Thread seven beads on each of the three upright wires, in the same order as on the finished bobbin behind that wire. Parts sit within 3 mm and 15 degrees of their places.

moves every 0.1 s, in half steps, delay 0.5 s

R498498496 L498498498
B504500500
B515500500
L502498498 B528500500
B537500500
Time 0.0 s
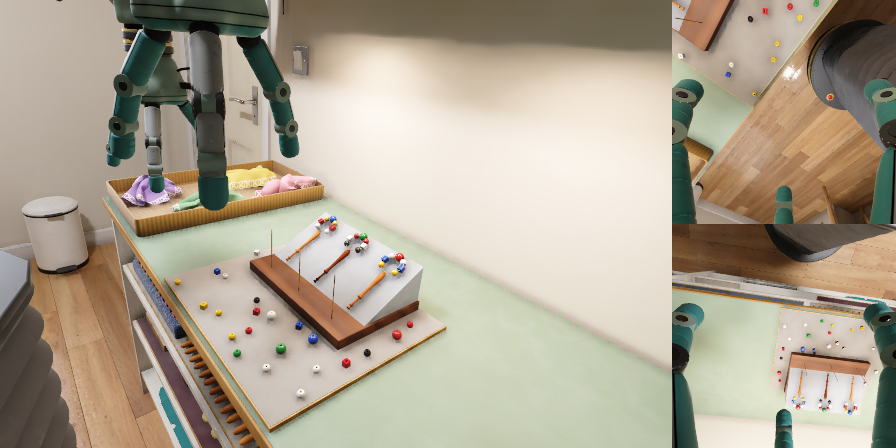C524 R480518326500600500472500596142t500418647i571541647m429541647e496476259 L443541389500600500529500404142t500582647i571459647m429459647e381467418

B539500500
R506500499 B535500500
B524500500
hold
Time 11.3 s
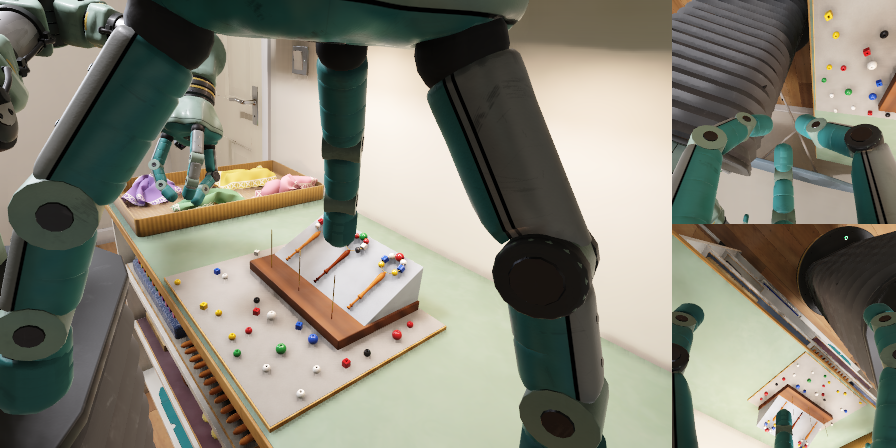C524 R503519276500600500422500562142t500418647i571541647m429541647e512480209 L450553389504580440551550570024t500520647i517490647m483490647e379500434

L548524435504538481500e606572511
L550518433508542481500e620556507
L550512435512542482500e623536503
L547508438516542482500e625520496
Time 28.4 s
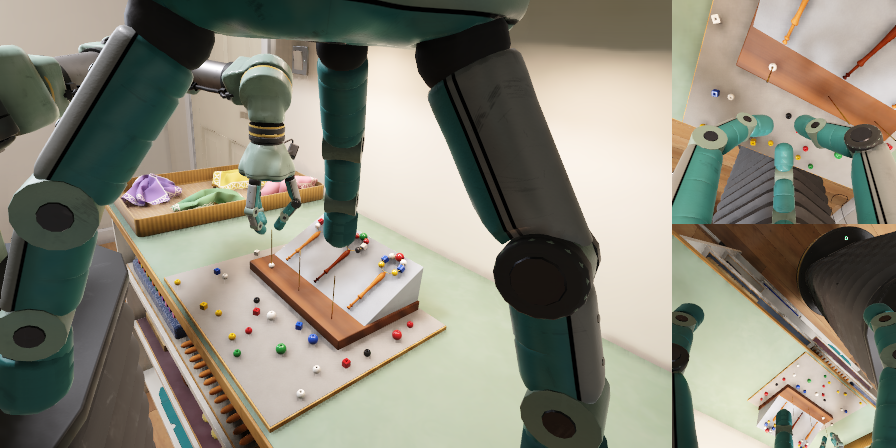C524 R503519276500600500422500562142t500418647i571541647m429541647e512479209 L478572410500600500599500514022t500519646i516490646m484491646e414509439

L498570472498456500500
L500574486498460500500
L499574494500466500500
L500566498500478498500
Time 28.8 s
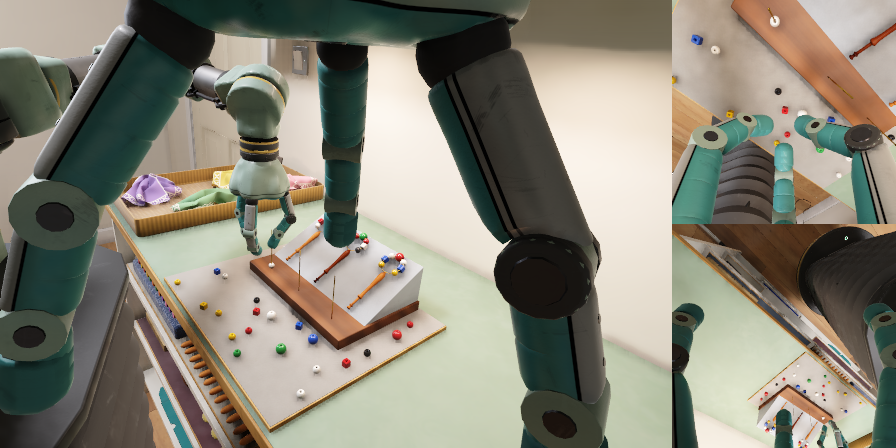C524 R503519276500600500422500562142t500418647i571541647m429541647e512479209 L477577396500600501591500541022t500519646i516490646m484491646e422511438

L498558498500488498500
L498548498
L496538497
L498526496
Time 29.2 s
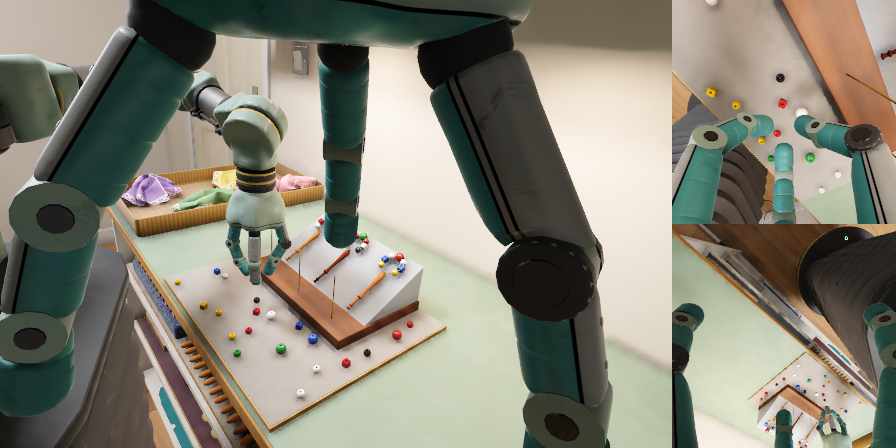C524 R503519276500600500422500562142t500418647i571541647m429541647e512479209 L477587391500600500580500560022t500519646i516490646m484491646e425515437

L498516496
hold
hold
hold
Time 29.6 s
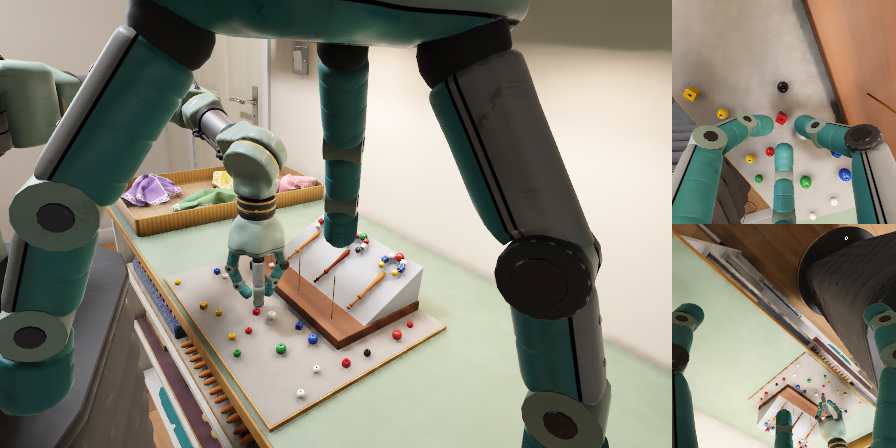C524 R503519276500600500422500562142t500418647i571541647m429541647e512479209 L477598391500600500574500568022t500519646i516490646m484491646e427522437

hold
L498500498
L498504500
L498508498
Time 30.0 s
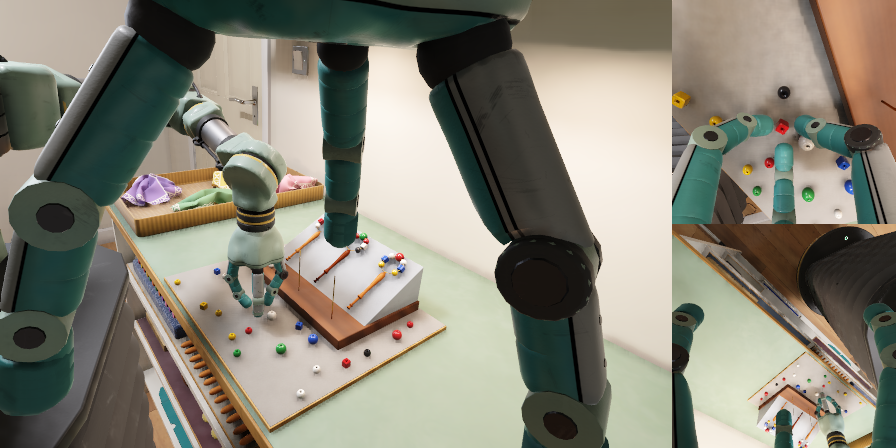C524 R503519276500600500422500562142t500418647i571541647m429541647e512479209 L477601391500600500574500568022t500519646i516490646m484491646e427523437

L496510499
L496510499
L496508499
hold
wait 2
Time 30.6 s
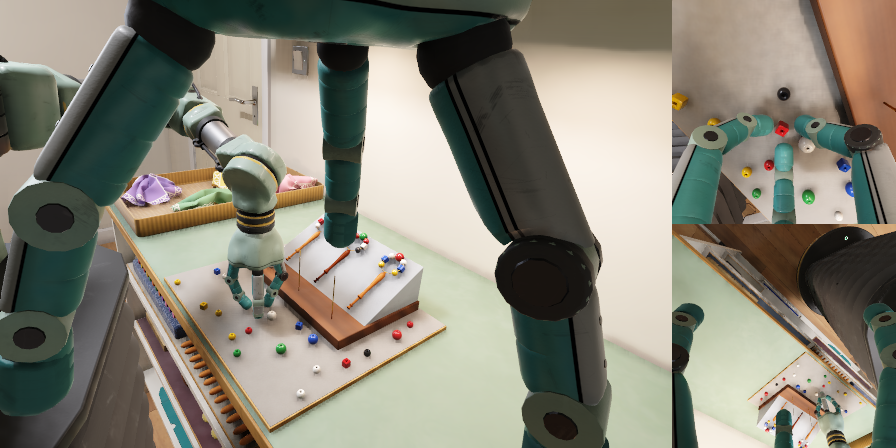C524 R503519276500600500422500562142t500418647i571541647m429541647e512479209 L477602391500600500574500568022t500519646i516490646m484491646e427523437

Lt500497500i497502500m503501500
Lt500496500m504502500
Li496502500
Lt500496500i496502500m504502500
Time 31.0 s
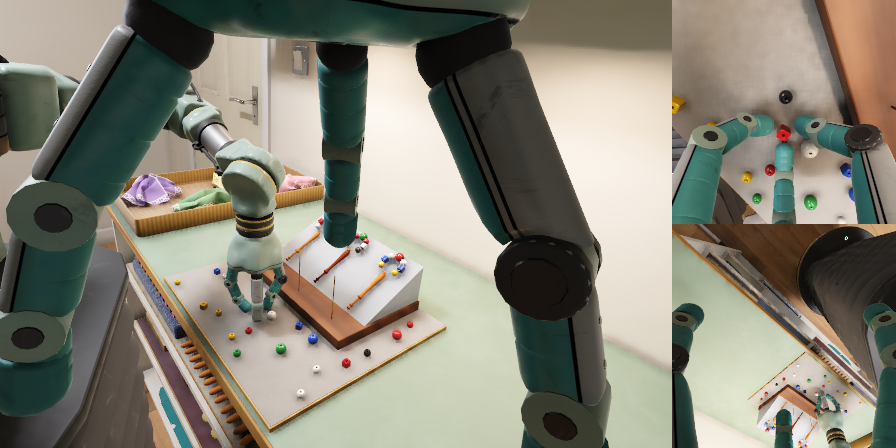C524 R503519276500600500422500562142t500418647i571541647m429541647e512479209 L476603391500600500574500568022t500519646i516490646m484491646e427524437

Lt500496500i496502500m504502500
Lt500496500m504502500
Lt500496500i496502500m504502500
Lt500499499i498501499m502501499
Lt500496498i495503497m505504497
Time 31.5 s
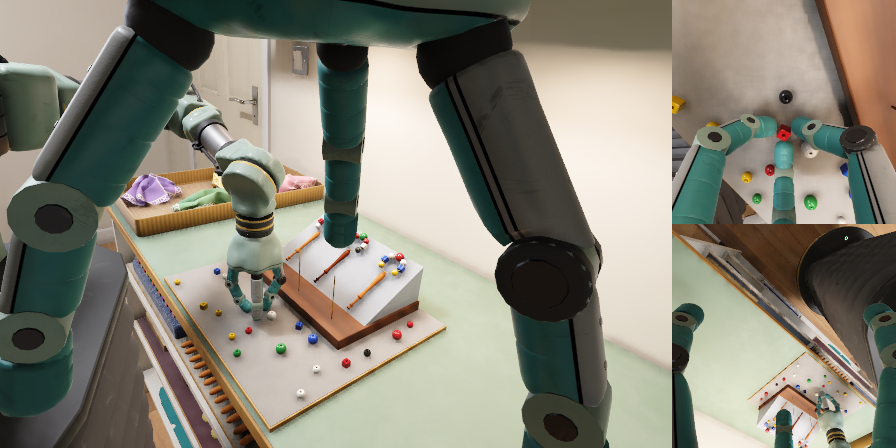C524 R503519276500600500422500562142t500418647i571541647m429541647e512479209 L476603391500600500574500568016t500516646i514492646m487492646e427524437

L496500501
L496496501m505503497
L496486501
L498474498
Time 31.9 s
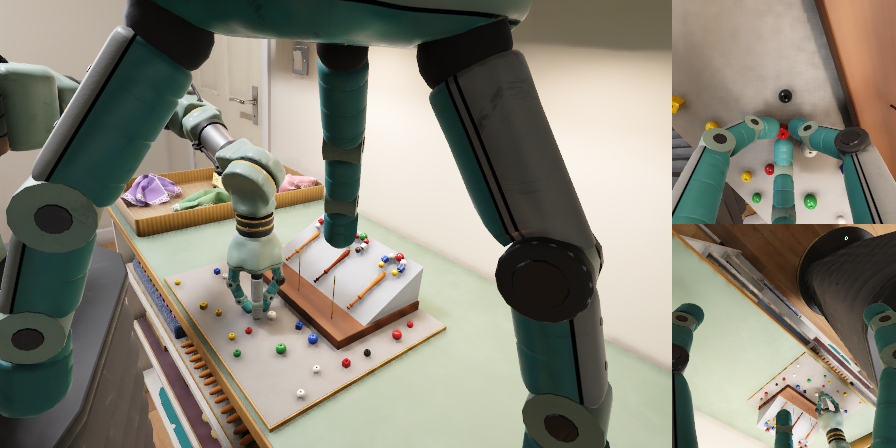C524 R503519276500600500422500562142t500418647i571541647m429541647e512479209 L476603390500600500574500568010t500513647i511493647m489493647e427524437

L498460498e500476502
L498448498500506500500
L499436504500514500500
L500424512500526500500
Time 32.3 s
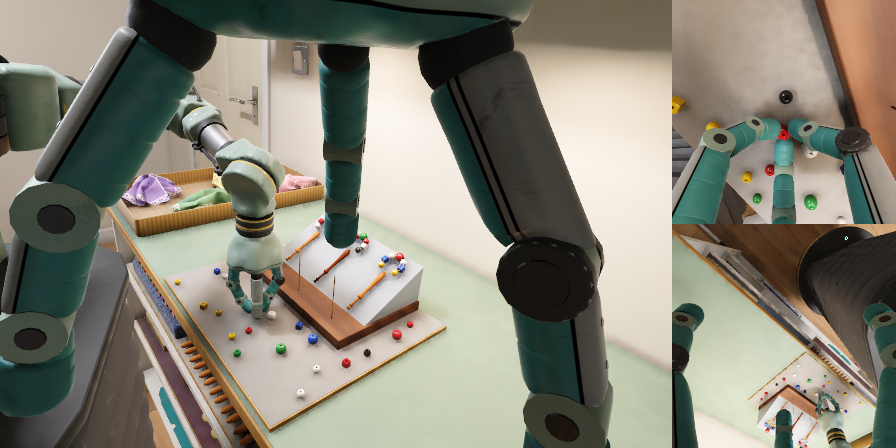C524 R503519276500600500422500562142t500418647i571541647m429541647e512479209 L476603391500600500574500568009t500513646i510494646m489494646e426524437

L501420524500536500500
L500418534500542502500
L501420542500546502500
L502422546500548500500
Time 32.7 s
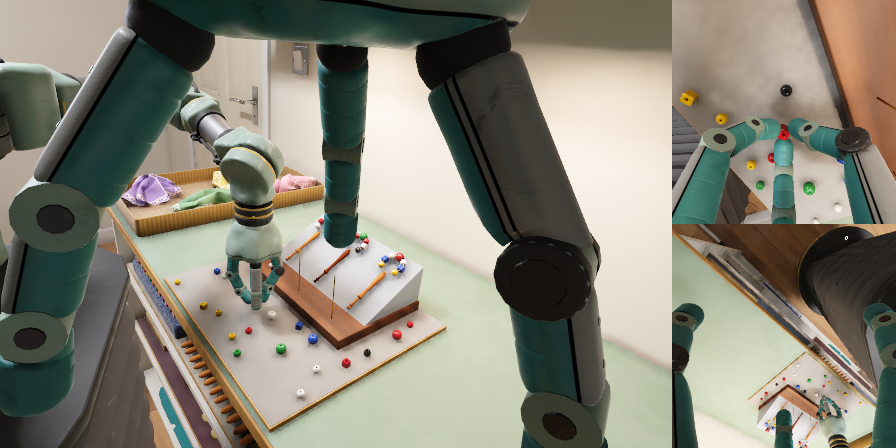C524 R503519276500600500422500562142t500418647i571541647m429541647e512480209 L476597391500600500575500567009t500513646i510494646m489494646e426521437

L503430552500548500500
L504440560502548500500t500497499i498501499m503503499
L503456568502548500500
L503474574502548500500
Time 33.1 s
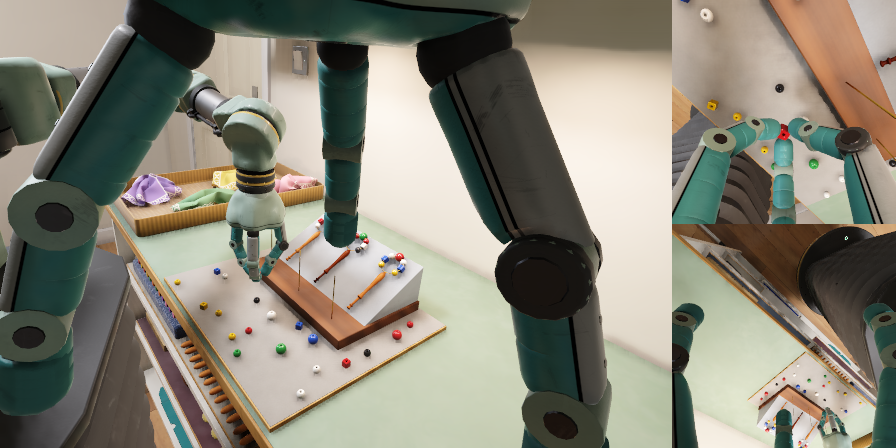C524 R503519276500600500422500562142t500418647i571541647m429541647e512480209 L476583396500600500588500548009t500513646i510494646m490494646e421514438

L503488574500544500500t500497498i498502499m503503498
L503498572500540500500
L502506562500530500500
L502512550502520500500
